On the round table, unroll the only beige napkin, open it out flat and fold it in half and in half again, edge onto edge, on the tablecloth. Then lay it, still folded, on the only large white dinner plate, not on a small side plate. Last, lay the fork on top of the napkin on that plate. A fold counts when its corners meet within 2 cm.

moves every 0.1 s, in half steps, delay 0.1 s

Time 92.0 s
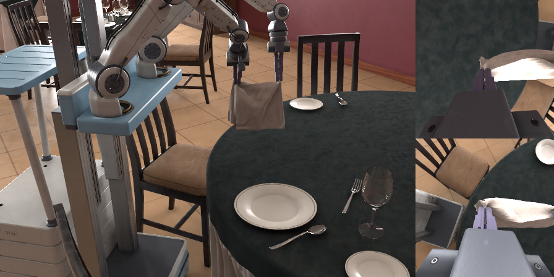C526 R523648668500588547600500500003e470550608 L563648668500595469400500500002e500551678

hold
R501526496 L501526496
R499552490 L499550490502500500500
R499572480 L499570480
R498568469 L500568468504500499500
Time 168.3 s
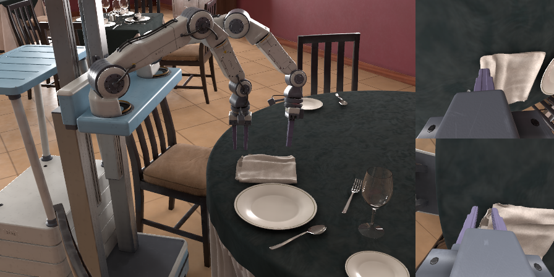C526 R524704638500600503598501478028e488579616 L569701635489596472501472404000e523590659

R509498493500548502500
R509500495500548502500
R507500495500546500500
R507500495500546500500
R507498493500546502500
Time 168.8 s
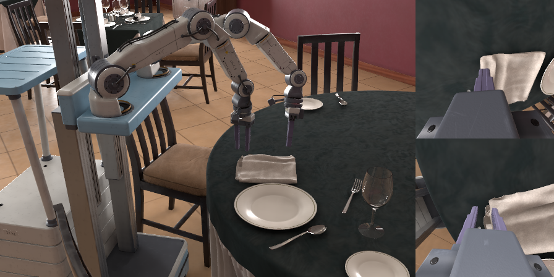C526 R526704637500600503584502446028e489579615 L569701635489596472501472404000e523590659

R509498493500548502500
R509500495500548502500
R509500495500548502500
R509500495500546502500
R509498493500546502500
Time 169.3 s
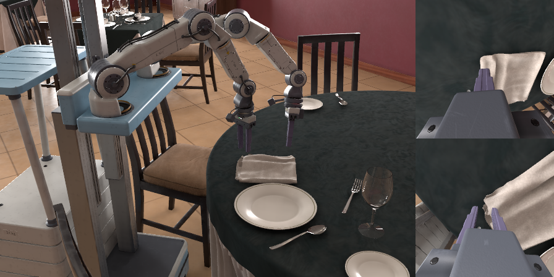C526 R528703635500600503562503422028e490580614 L569701635489596472501472404000e523590659

R507498495500546502500
R507498493500548500500
R507500495500548500500
R509500493500548502500
R509500495500546502500
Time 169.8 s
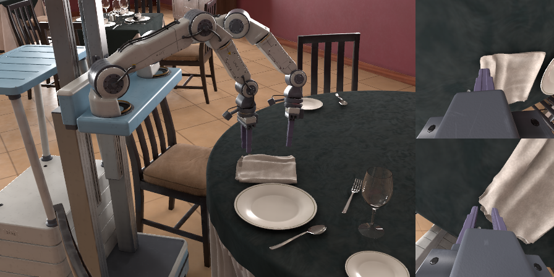C526 R529703634500600503531503405028e490580613 L569701635489596472501472404000e523590659

R509500493500546502500
R507500495500544502500
R506498497502532500500
hold
hold
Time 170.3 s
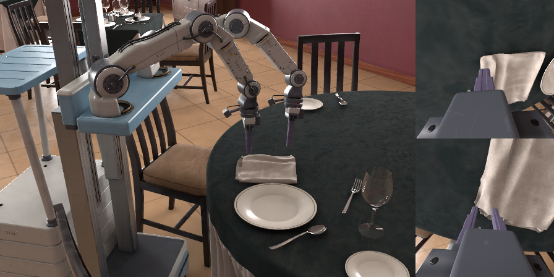C526 R531703633500600504500504400028e491581612 L569701635489596472501472404000e523590659

R500500500500500500500
hold
R500504500
R500518498496500499500
R501534494494498501500
R501538496492498501500
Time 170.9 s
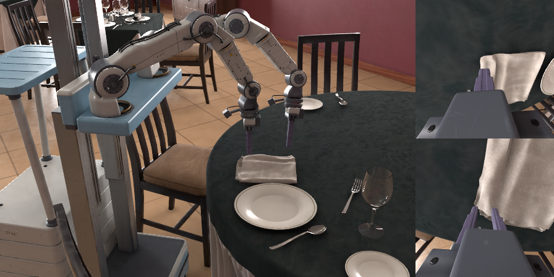C526 R531706633500600502500502400028e492583613 L569701635489596472501472404000e523590659

R499534496
R500524500
R500518500
R500510500
R500506500
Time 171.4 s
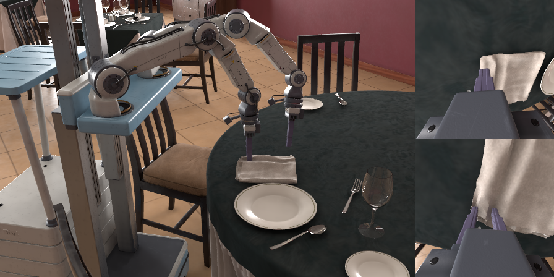C526 R531711632500600500500500400028e493588614 L569701635489596472501472404000e523590659

hold
R500500500500500500495
hold
hold
hold
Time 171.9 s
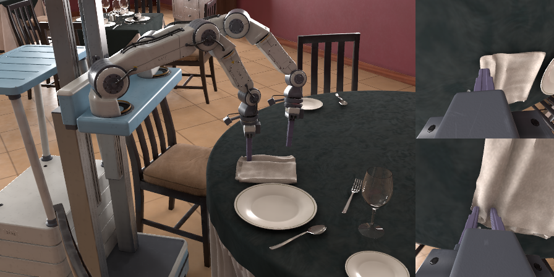C526 R531711632500600500500500400023e493588614 L569701635489596472501472404000e523590659

R500500500500500500494
R500500498
R499500494500500500494
R499500492
R499500492500500500497
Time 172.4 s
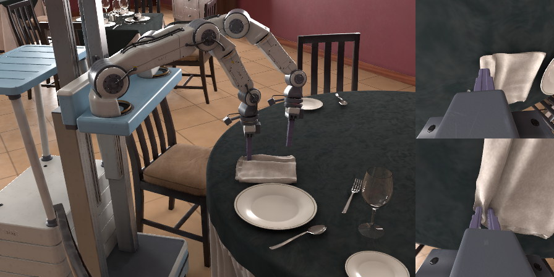C526 R531711632500600500501500400012e493588614 L569701635489596472501472404000e523590659

R499500492
R499500492500500500497
R499500490
R501500490
R501500492
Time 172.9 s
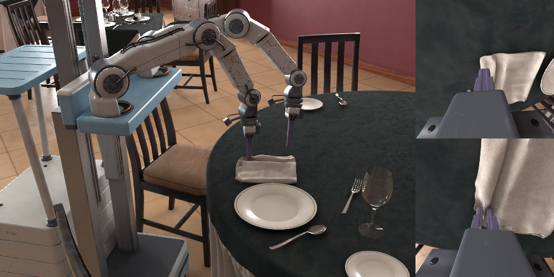C526 R531711630500600500501500400008e493587613 L569701635489596472501472404000e523590659

R499500492
R499496496
R499494496
R498492500
R498494500
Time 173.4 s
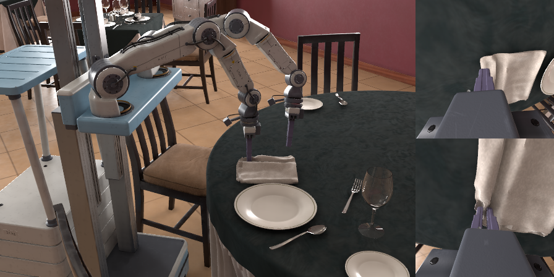C526 R531711629500600500500500400008e493586612 L569701635489596472501472404000e523590659

hold
hold
R500498500
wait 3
R494502501500502500500
R490502501
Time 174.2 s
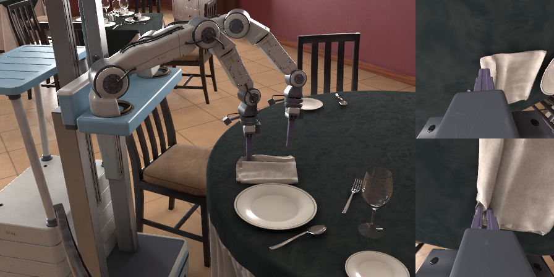C526 R531710629500600500500500400008e493586612 L569701635489596472501472404000e523590659

R488504500
R492502501500500498510
hold
hold
R500498500
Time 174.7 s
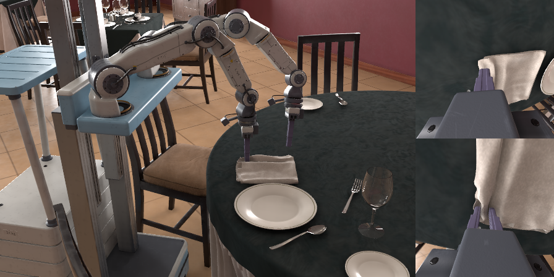C526 R529710629500600500500500400017e493585613 L569701635489596472501472404000e523590659

R500496500
R500486500
R500476498500500500507
R500462498
R503454496
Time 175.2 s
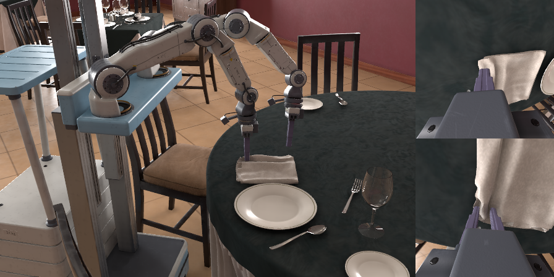C526 R529708629501600500500500400024e492582612 L569701635489596472501472404000e523590659

R501464496
R500480498
hold
hold
hold
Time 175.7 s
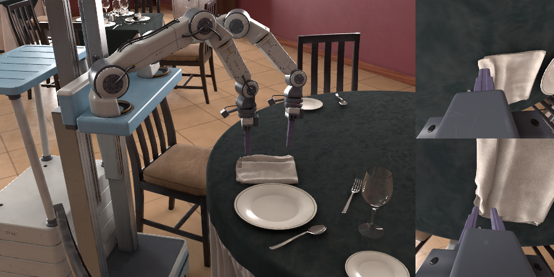C526 R529702629500600500500500400024e491578611 L569701635489596472501472404000e523590659

R499468482503500496518 L498468473501500492536
R497438463505500493500 L495436449502498486500
R495414447508500489500 L494410424505498480500
R492412440506500489500 L493410418505498480500
R493416436506500489500 L494416414506498483500
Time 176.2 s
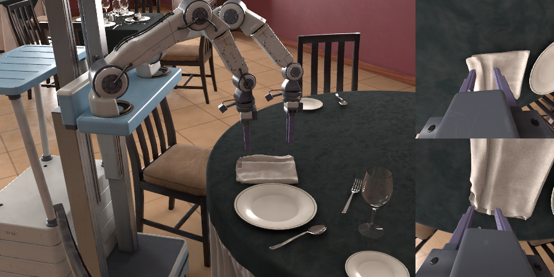C526 R529690621506600503500503400042e486566604 L568689624499597475500475403036e517577653

R494418430504500488500 L490418410508498487500
R494424426499500490500 L491424408511500493500
R493428422497500492500 L491430404512500500500
R493432418495502491500 L492434400514500504500
R492436414495502493500 L492440398515500506500
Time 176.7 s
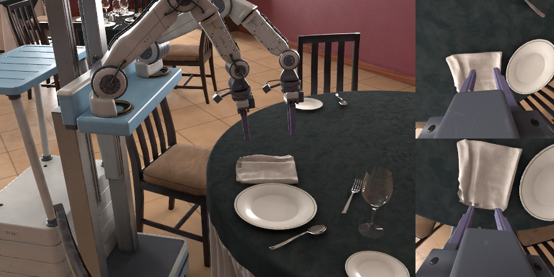C526 R527672603515599504500504400042e477551593 L566671602503599483499483401036e509569640

R492440410493502493500 L492444396515500506500
R492446414493500493500 L492452402516500504500
R494464439 L494468430
R496482469 L495484465
hold
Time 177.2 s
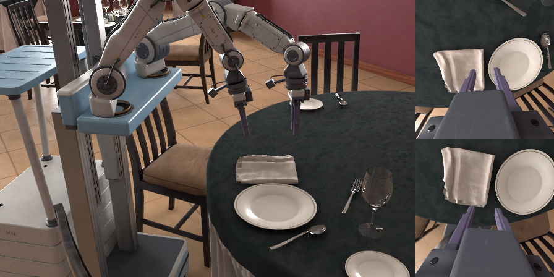C526 R526664590518598501500501400042e469544585 L565664586501600492500492400036e506575629

hold
hold
hold
R500508500e500508500 L502506500e502510500
R500520500e500520500 L502518500e502522500
R500536500e500536500 L500536500e502538500
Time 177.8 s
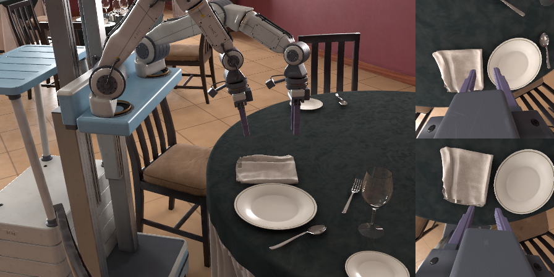C526 R526665590518598500500500400042e469545585 L565665586501600491500491400036e507577629

R500548500e502548500 L500550500e502550500
R500560500e506556501 L500562500e502558498
R500562500e506558501 L500564500e502558498
R500562500e506558501 L500562500e502558498
R500556500e502554500 L500554500e500554500
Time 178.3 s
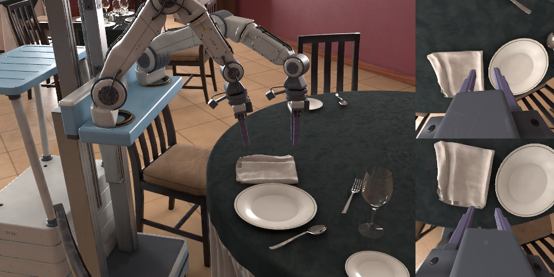C526 R526676590518598500500500400042e470556585 L565676586500600491500491400036e507588629

R500554500e500552500 L500552500e500554500
R500550500e498552500 L500550500e500552500
R500552500e500552500 L500552500e500554500
R500550500e498552500 L500550500e500552500
R500552500e500552500 L500552500e500554500
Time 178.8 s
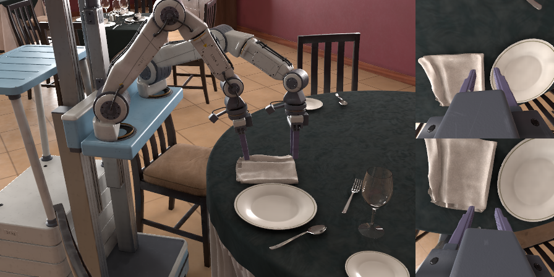C526 R526688590518598500500500400042e470568585 L565688586501600491500491400036e507600629

R500552500e498552500 L500552500e500554500
R500550500e498552500 L500552500e500554500
R500544500e494550499 L500546500e500550500
R500532500e492538499 L500532500e498540502
R500518500 L500516500
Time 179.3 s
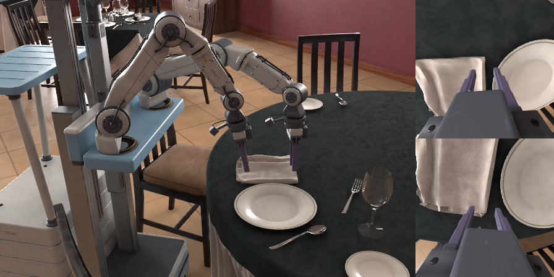C526 R526698590518598500500500400042e469579585 L565699586501600491500491400036e507611629

hold
hold
hold
hold
hold
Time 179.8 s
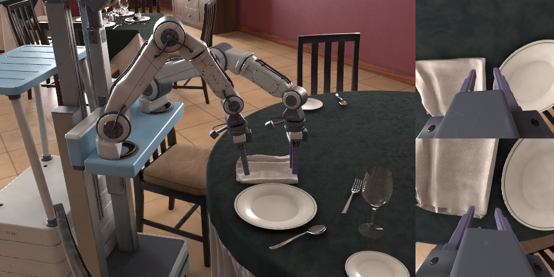C526 R526700590518598500500500400042e469580585 L565700586501600491500491400036e507612629

R500520502502500502500 L498520500506500501500
R500538502506500503500 L498540502514500502500
R502552502509500505500 L498556500522500501500
R502552502509500505500 L500556500524500501500
R500542502507500505500 L500544500518500501500
R500532502 L500532502
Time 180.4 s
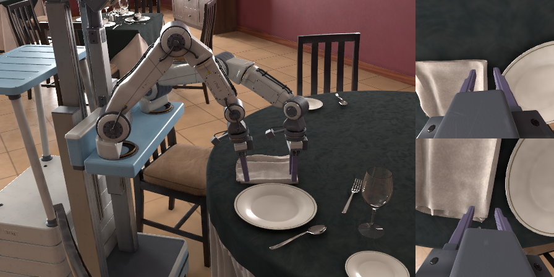C526 R526709590515599505500505400042e476585584 L565710586499600505500505400036e508623624

R500522500 L500522500
R500518500 L500518500
R500514500 L500514500
R500510500500500500503
R500510500500500500503
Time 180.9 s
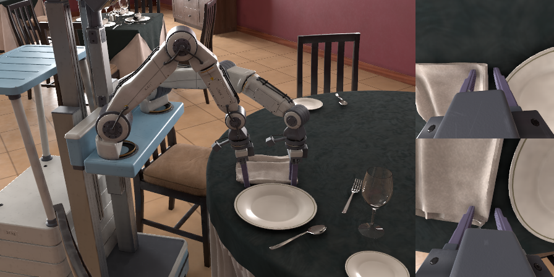C526 R526712590515599505499506400044e478587584 L565712586500600505500505400036e509625623

R498510498500500500494 L500508500500500500496
hold
R500510502
hold
R500510502502500502491 L500506502502500500493
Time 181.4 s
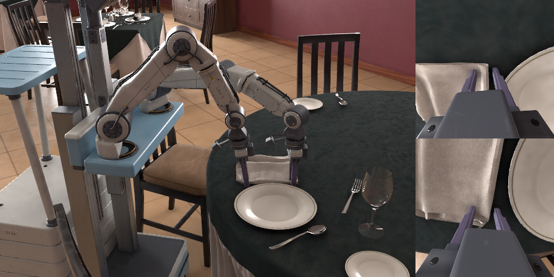C526 R526712590515599505499505400039e478587584 L565712586500600505500505400032e509625623

R499510506 L499506504
R499510510502498500490 L499506508500500500492
R500508514500498500500 L501506510
R498508514500500500490 L500506512500500502491
R498508516500500500490 L500506512
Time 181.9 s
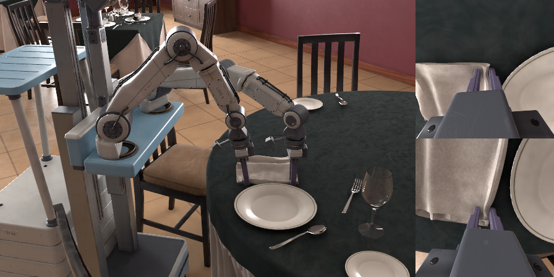C526 R527712591515599506500506400010e478587585 L565712587500600506500506400009e509624624

R496510514500500502497 L500506514500500500497
R496508516 L500506514
R496508514500500502500 L500508514
R496508514 L500506514
R496508514 L500506514
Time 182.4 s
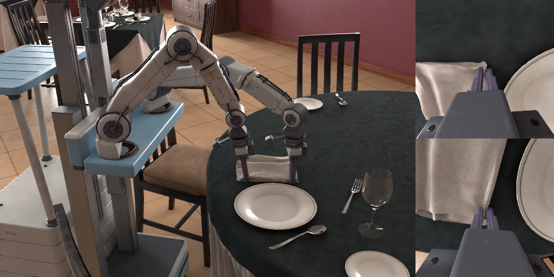C526 R527712594515599506500506400008e478587586 L565712590500600505499505400007e509622625

hold
R497504508 L501504506
R497494504 L501492504498500502500
R497480506 L501478506496500501500
R497458506498500500500 L503456506488500498500
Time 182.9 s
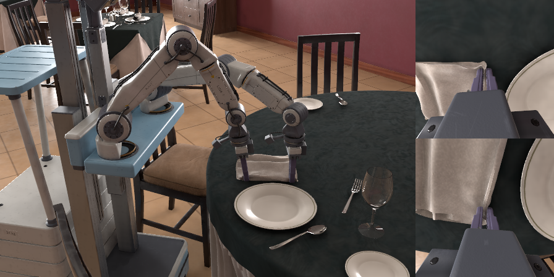C526 R526711596514599506500506400007e477586587 L565711591500600505499505400003e509620626

R497442506499500496500 L503442506484500496500
R497452504 L501452504486498496495
hold
R498494500
hold
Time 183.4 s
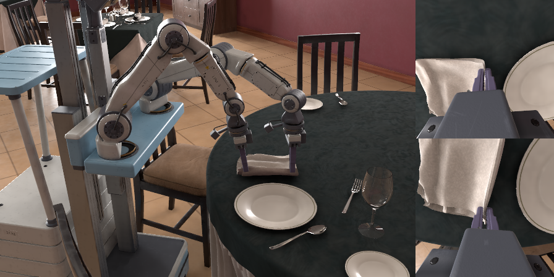C526 R526703597516599505500505400007e471582587 L565703592501600497500497400002e507611630

hold
hold
hold
R499488482502498500500 L501486482492502499500
R499476462504498499500 L502472460486502496500
R499474437505498497500 L501468436481502493500
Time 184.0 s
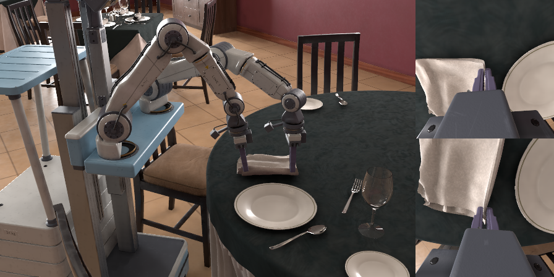C526 R526701594516598506500506400007e470581585 L565701589502600494500494400002e506611630

R501482423505500495500 L501476421479500491500
R500492413505500495500 L500488413477500491500
R499496407505500495500 L499494407477500489500
R499498405505500495500 L499498405477500489500
R499502405 L499500403479500489500
